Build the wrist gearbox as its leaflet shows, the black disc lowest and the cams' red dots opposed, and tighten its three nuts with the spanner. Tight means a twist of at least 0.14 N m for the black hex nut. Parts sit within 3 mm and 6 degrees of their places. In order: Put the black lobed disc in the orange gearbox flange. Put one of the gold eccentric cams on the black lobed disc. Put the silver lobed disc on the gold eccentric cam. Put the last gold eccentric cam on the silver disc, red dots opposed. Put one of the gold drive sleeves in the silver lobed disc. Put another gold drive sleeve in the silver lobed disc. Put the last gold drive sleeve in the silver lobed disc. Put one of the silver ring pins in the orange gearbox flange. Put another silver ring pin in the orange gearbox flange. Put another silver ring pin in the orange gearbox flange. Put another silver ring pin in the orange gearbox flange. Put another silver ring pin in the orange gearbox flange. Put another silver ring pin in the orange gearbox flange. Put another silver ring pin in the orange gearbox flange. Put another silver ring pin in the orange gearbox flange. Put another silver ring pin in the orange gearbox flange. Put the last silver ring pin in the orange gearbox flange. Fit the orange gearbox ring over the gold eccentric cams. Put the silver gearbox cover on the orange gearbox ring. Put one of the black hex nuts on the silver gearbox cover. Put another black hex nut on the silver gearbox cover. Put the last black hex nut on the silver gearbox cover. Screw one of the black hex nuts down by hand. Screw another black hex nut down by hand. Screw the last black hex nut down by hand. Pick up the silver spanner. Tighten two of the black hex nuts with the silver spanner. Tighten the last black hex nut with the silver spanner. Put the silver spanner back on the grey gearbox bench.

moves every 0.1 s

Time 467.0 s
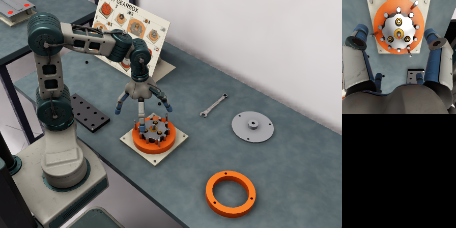C547 R476745489500600500400500496161t500393650i599500654m500602653r399500653e413650471

Ri523500485
hold
Rt500502501i498500501m500496503r502500501
R505500495500503500500t500512508i487500508m500487509r512500508
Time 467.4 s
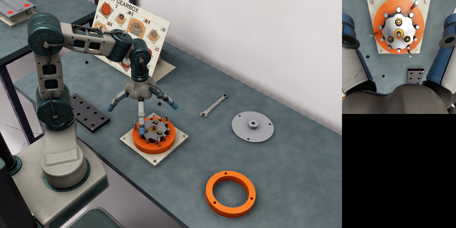C547 R476745489500600500400500496161t500380640i621500640m500618642r380500640e413650471

R512500489500507500500t500512508i487500509
R521500481500513500500t500511507i488500508m500490507r511500507
R528500474500518500500t500509506i492500505m500492505r508500505
R534500467500522500500i493500505r508500505
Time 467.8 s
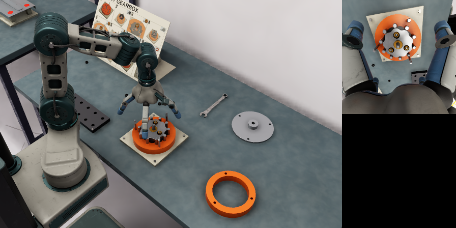C547 R484745482500600500401500513161t500394650i607500649m500605651r393500649e419650472

R538500464500525500500t500505504i494500504
R539500463500526500500t500503501i497500502m500495502
R539500463500525499500t500502501i498500501m500499501
R539500463500525499500r501500501
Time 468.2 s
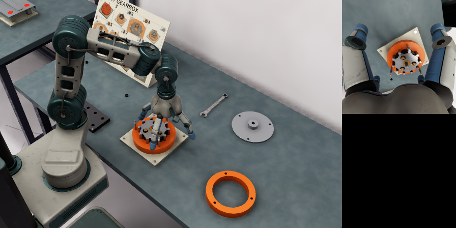C547 R500745466499600500413499549161t500399653i601500653m500600653r398500652e434652469

R539500464500525499500
R539501464500525500500
R539502463500526500500
R539504463499526499500
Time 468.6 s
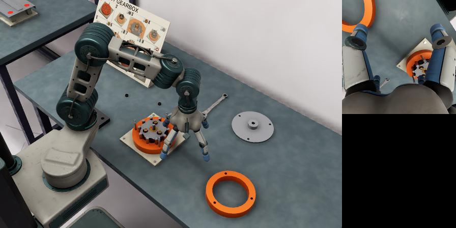C547 R516745451499600500437499578161t500399653i601500653m500601653r399500653e451655464

R538507464499525499500e536515484
R538510464500524499500
R538512464500524499500
R538513464500525499500
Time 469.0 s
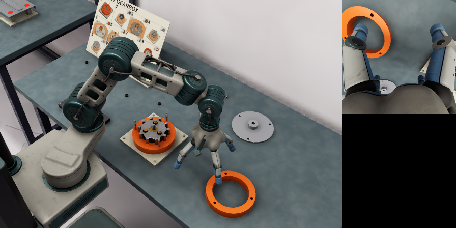C547 R533749435499600500469500595161t500399653i601500653m500601653r399500653e467661456

R538513465500525499500
R535512467500523499500
R532511469500520499500
R524509477500516499500
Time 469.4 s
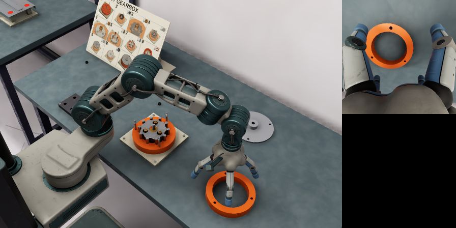C547 R546754423499600500500500600161t500399653i601500653m500601653r399500653e483669446

R517506485500511499500
R509503492500506499500
hold
hold
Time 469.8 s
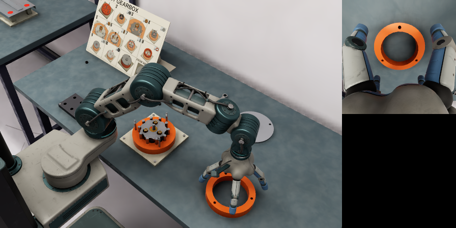C547 R552756417500600500514500599161t500399653i601500653m500601653r399500653e488672442

hold
hold
R499509500
R499518500
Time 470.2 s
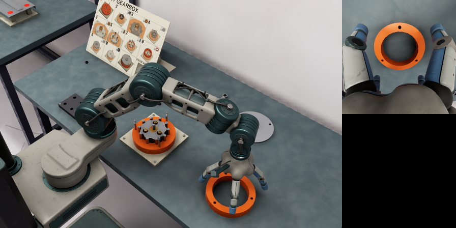C547 R552757417500600500514500599161t500399653i601500653m500601653r399500653e487672442

R499522500
R500521500
R499518500
R500515500
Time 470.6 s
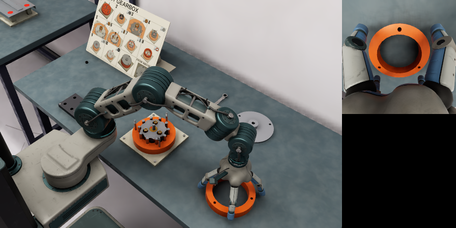C547 R552766417500600500514500599161t500399653i601500653m500601653r399500653e489675441

R500509500
hold
hold
Rt500505503i496500503m500493504r506500503
hold
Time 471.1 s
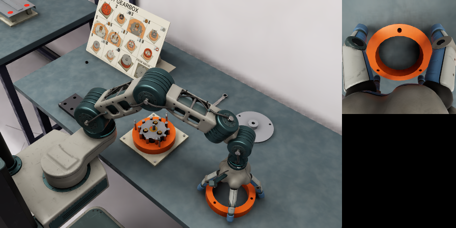C547 R552768417500600500514500599161t500400654i600500653m500600654r400500654e490675441

Rt500505503i495500503m500493504
Rt500505502i493500503m500493502r504500503
Rt500506501i493500502m500493501r503500502
Rm500499500r504500501
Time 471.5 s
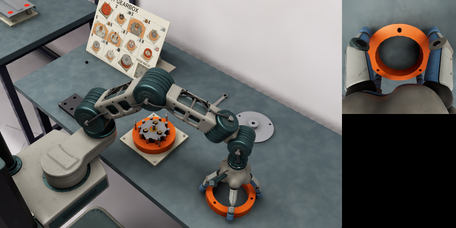C547 R552768417500600500514500599161t500408657i593500657m500593657r405500657e490675441

Ri494500500r506500500
R500500500t500500501i500500501
Rt500510503i486500505m500483505r512500505
Rt500520505i471500507m500467507r527500508
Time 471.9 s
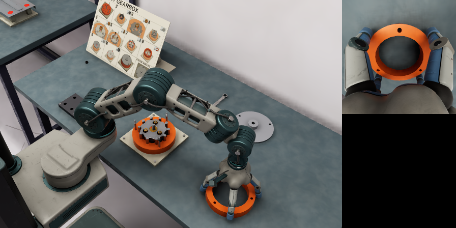C547 R552768417500600500514500599161t500408657i593500657m500594657r408500656e490675441

Rt500529505i456500506m500455506r540500508
Rt500527505r540500507
R500500500
R500495500r540500507
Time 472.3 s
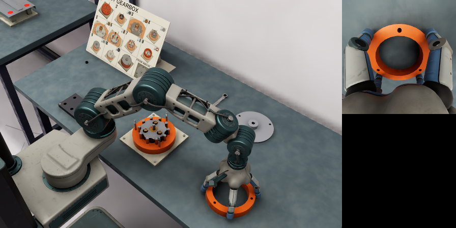C547 R552768417500600500514500599161t500411658i590500658m500591658r410500658e489675441

R500488500
R499478501e494497504
R497473503499501500500e493492506
R489473510499504500500e487486510
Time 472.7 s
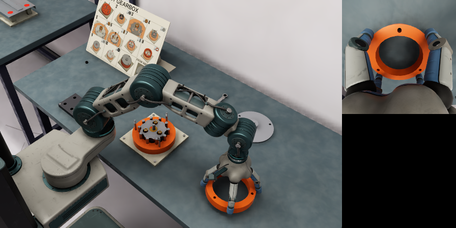C547 R551761417500600500514500599161t500411658i590500658m500591658r410500658e487673443

R481478517500507500500e479485514
R473482525500509500500
R470483529500511500500
R469484530500512500500
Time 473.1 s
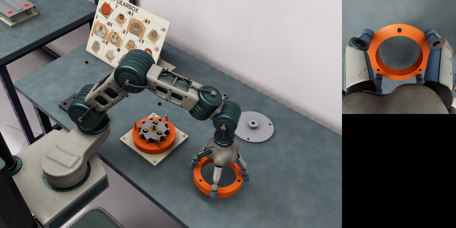C547 R541754427501600500527500596161t500411658i590500658m500591658r410500659e476666450

R468484529500512501500
R467484529500511501500
R468483530500511501500
R468484530501511501500
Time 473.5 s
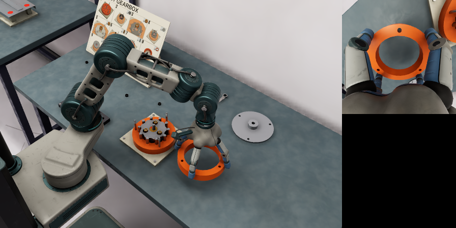C547 R526747441500600499546500589161t500411658i590500658m500591658r410500659e462659459

R468484530501511500500
R468485530500512500500i459501506m501457506r540501507
R468486530500512501500i459501506m501457506r540501507
R467489530500511501500i459501506m501457506r540501507
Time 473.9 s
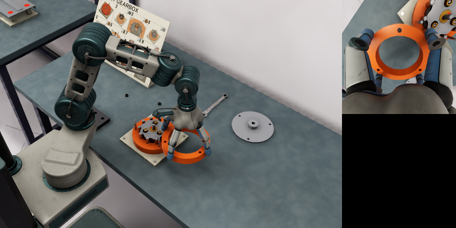C547 R514743452501600500559500581161t500411658i590500658m500591658r410500659e447654465

R467492530500511501500i459501506m501457506r540501507
R467493531501512501500i459501506m501457506r540501507
R467494532501512500500i459501506m501457506r540501507
R467496531500511500500i459502506m501457506r540502507
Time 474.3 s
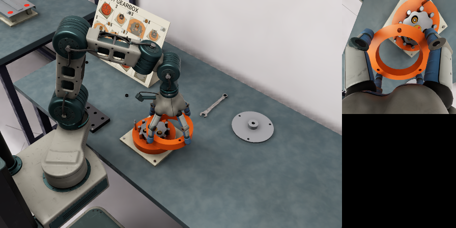C547 R499740467501600500574500567161t500411658i590500658m500591658r410500659e432651469

R467496530500511501500i459502506m501457506r540502506
R470497528500510501500i459502506m501457506r540502506
R475500524501509500500i459502506m501457506r540502506
R483505516501506500500i459502506m501457506r539502506
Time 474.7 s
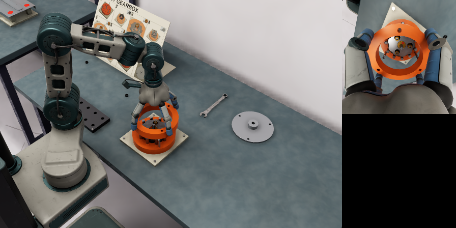C547 R487741479501600500583500555161t500411658i590500658m500591658r410500659e420650471

R491509508i459502506m501457506r539502506
R498507502i459502506m501457506r539502506
R499502500500500501500i459502506m501457506r539502506
Ri459502506m501457506r539502506
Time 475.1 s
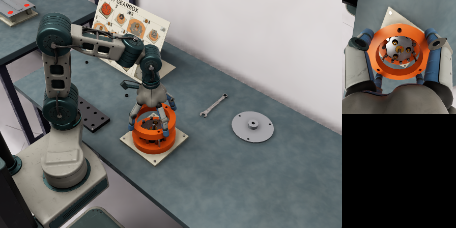C547 R485744480500600500584500554161t500411658i590500658m500591658r410500659e420650471

Ri459502506m501457506r539502507
Ri459502506m501457506r539502507
R500499500i459502506m501457506r539502506
R500501500i459502506m501457506r539502506
R500503500i459502506m501457506r539502507
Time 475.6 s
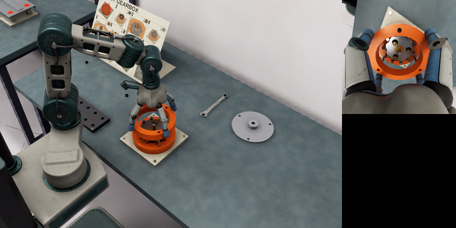C547 R486745480500600500584500554161t500412658i590500658m500591658r410500659e420650471

R500503500i459502506m501457506r539502507
R500503500i459502506m501457506r539502506
R500504500i459502506m501457506r539502506
R500504500i459502506m501457506r539503507
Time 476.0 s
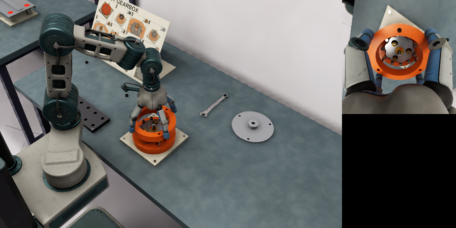C547 R486747480500600500584500554161t500411658i590500658m500591658r410500659e421651472

R500503499i459503506m501457506r539503507
R500503499i459503506m501457506r539503506
R500504500i459503506m501457506r539503506
R500504500i459503506m501457506r539503507
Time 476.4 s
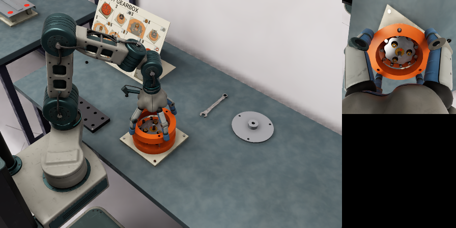C547 R486750480500600500584501554161t500411658i590500658m500591658r410500659e423651472

R500503500i459503506m502457506r539503507
R500503500i459503506m502457506r539503506
R500503500i459503506m502457506r539503506
R499503500i459503506m502457506r539503507
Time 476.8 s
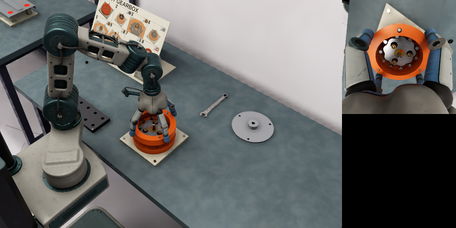C547 R486752480500600500584500554161t500411658i590500658m500591658r410500659e424651472

R499504499i459503506m502457506r539503507
R500504499i459503506m502457506r539503506
R500503500i459503506m502457506r539503506
R500503500i459503506m502457506r539503507
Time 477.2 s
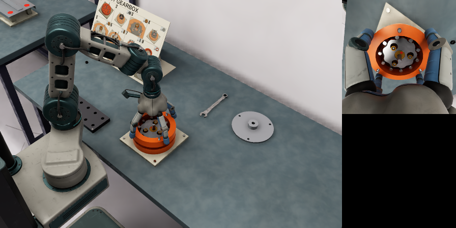C547 R486755480500600500584501554161t500411658i590500658m500591658r410500659e425651472

R500503500i459503506m502457506r539503507
R500503500i459503506m502457506r539503506
R500503500i459503506m502456506r539503506
R499504500i459503506m502456506r539503507
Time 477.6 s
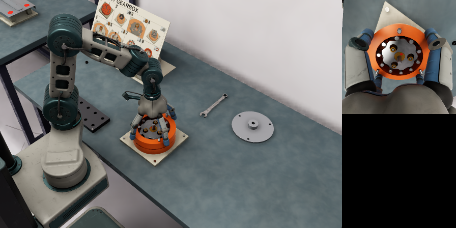C547 R486757480500600500584500554161t500411658i590500658m500591658r410500659e426652472

R500502499i459503506m502457506r539504507
R500500499i459504506m502457506r539504507
R500500500500500500500i459504506m502457506r539504506
Ri459504506m502457506r539504506
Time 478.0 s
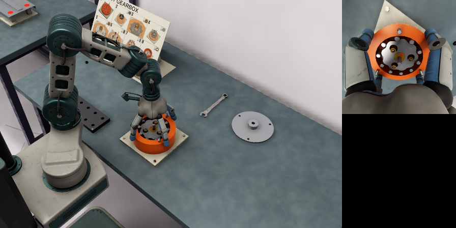C547 R486758480501600500584499554161t500411658i590500658m500591658r410500659e426652472

R500499500i459504506m502457506r539504507
R500498500500500500500i459504506m502457506r538504507
Ri459504506m502456506r538504507
Ri459504506m502456506r538504507
Ri459504506m502456506r538504507
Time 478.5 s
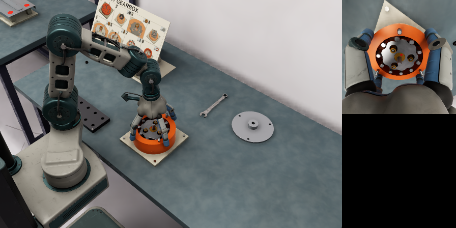C547 R486758480501600500584499554161t500411658i590500658m500591658r409500659e426652472

Ri459504506m502456506r538504507
Ri459504506m502456506r538504507
Ri459504506m502456506r538504507
Ri459504506m502456506r538504507
R500500500t500524504i463504505m502461506r534504506
Rt500510503i484502505m501483505r515502505
R500501500500500501500t500499500i501500500m500501500r499500500
Rt500497501i503500500m500503500r497500499
Rt500496500i504500499m500504499r496500498
Rt500490495i509500495m500508495r490500493
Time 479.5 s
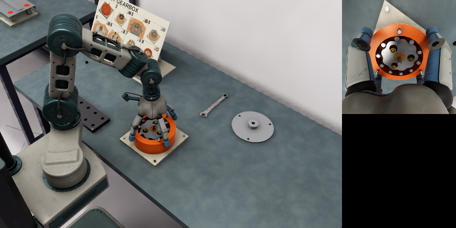C547 R486758480501600500584500554161t500407658i594500657m500595657r406500657e426652472

Rt500491495r490500494
Rm500505497r495500497
Rt500498499i502500499
R500495500
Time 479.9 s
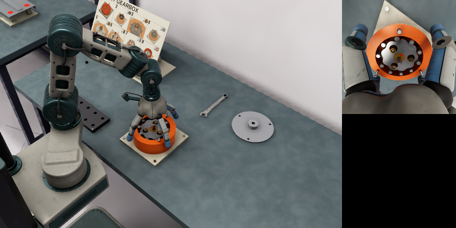C547 R486758480500600500584500554161t500399653i601500653m500601653r398500653e426652472

R500488500
R500480500
R500474500
R500476500
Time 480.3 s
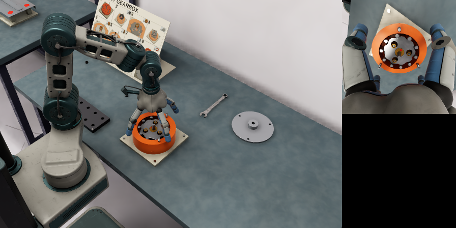C547 R486749480501600500584499554161t500399653i601500653m500601653r399500653e422651472

R500481500
R500489500
hold
hold
hold
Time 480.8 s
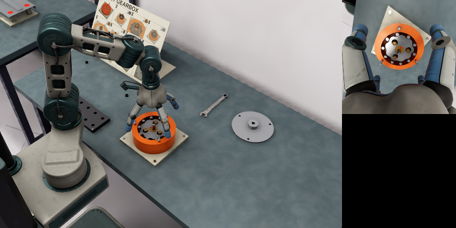C547 R486745480500600500584500554161t500399653i601500653m500601653r399500653e420650471

Rt500501500m500499500r501500500
Rt500503502i497500502m500497502r503500502
Rt500505503i495500503m500494503r505500503
Rt500506504i493500504m500493504r506500504
Rr505500503
hold
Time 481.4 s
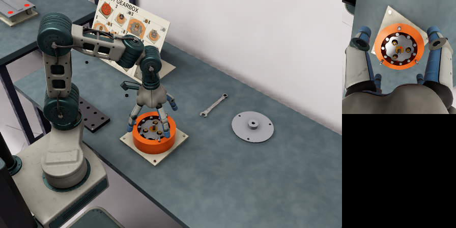C547 R486745480500600500584500554161t500405657i596500657m500596656r404500656e420650471

hold
hold
R510500501500502500500t500503500i498500500m500497500r503500500
R522500503501504500500t500512500i488500500m500488500r512500500
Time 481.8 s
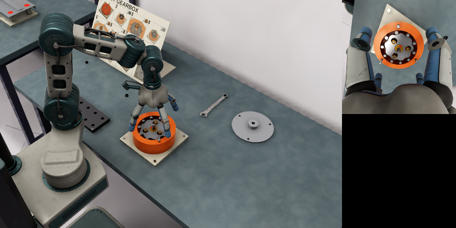C547 R488745480500600500585500553161t500408658i592500658m500592658r408500658e421650472

R538500505501507499500t500512500m500488500
R549500507501510498500t500511500i489500500m500489500r511500500
R557500509501512498500t500511499i490500499m500489499r511500499
R561501509502513498500t500511500i489500500m500489500r511500500
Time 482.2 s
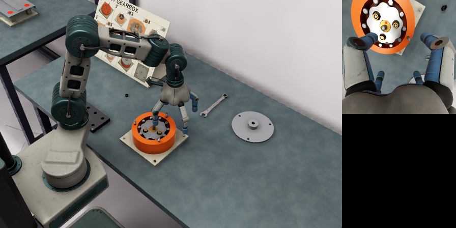C547 R509745483502600500592498539134t500424658i578500658m500577658r423500658e438653473

R562504509502513497500t500511500i489500500m500489500r511500500
R562507509502513497500t500512500i489500500m500488500r512500500
R562510510502512497500t500511500i489500500m500488500r511500500
R562513510502512497500t500511500i489500500m500488500r511500500
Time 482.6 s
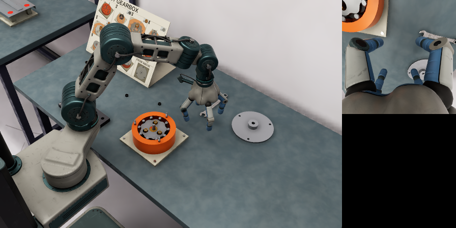C547 R536748487505600502598495521106t500438658i565500658m500563658r436500658e461661475

R561514510502513497500t500512500i489500500m500488500r511500500
R561514509502513497500t500512500i489500500m500488500r512500500
R561515509503512497500t500512500i488500500m500488500r512500500e550535499
R561515509503512497500t500512500i488500500m500488500r512500500e549539498
